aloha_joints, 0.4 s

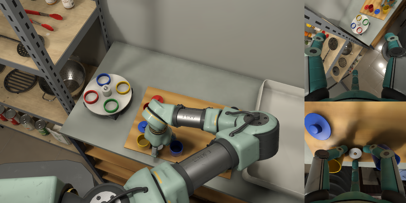R joints 82 68 -114 128 -136 81 2, 335 -324 868, 0 0 -100, -76 -65 0, 44, tips 0 -30 147, 26 15 146, -26 15 147. L joints 89 49 -37 140 -117 114 -89, 373 134 1263, 46 -50 -73, -80 -60 -8, 142, tips 0 82 147, 71 -41 147, -71 -41 147. Torso joints 429. Base. Camera -30 -308 1784, 52 0 -86, -5 -100 -3
[1.558, 0.851, -0.643, 2.442, -2.050, 1.989, -1.556, 1.00, 0.000, 0.082, 0.147, 0.071, -0.041, 0.147, -0.071, -0.041, 0.147, 1.433, 1.179, -1.982, 2.237, -2.369, 1.407, 0.033, 0.31, 0.000, -0.030, 0.147, 0.026, 0.015, 0.146, -0.026, 0.015, 0.147, 0.429, 0.000, 0.000, 0.000]

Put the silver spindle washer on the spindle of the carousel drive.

[1.559, 0.851, -0.643, 2.443, -2.050, 1.989, -1.556, 1.00, 0.000, 0.082, 0.147, 0.071, -0.041, 0.147, -0.071, -0.041, 0.147, 1.424, 1.177, -1.983, 2.234, -2.376, 1.399, 0.039, 0.29, 0.000, -0.027, 0.147, 0.024, 0.014, 0.146, -0.023, 0.013, 0.147, 0.429, 0.000, 0.000, 0.000]
